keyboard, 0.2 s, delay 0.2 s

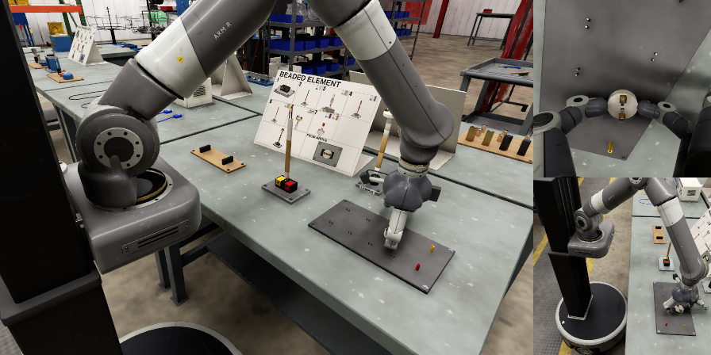R 319 492 592, 0 100 0, 45 0 89, 38, tips 0 -31 158, 30 121 160, 0 30 160, -30 124 157. Camera 504, 1 50 87, 100 -2 0

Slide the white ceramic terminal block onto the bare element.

> r5 x16 index 0 -4 3 ring 0 -5 4
